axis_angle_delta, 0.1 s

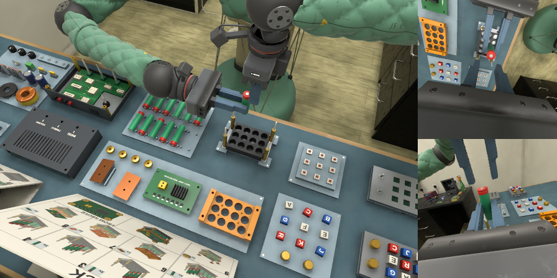R 721 131 157, -1 100 -1, 100 1 1, 17. L 723 156 214, 0 0 -100, -100 0 0, 32. Base. Camera 1134 222 698, -47 -21 -86, -38 93 -1

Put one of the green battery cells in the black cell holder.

right position: 0.2 0.0 0.0; rotation: -0.54 0.68 -0.49 0.1; gripper: 0.0
left position: 0.2 0.0 -0.1
base: 0.0 0.0 0.0
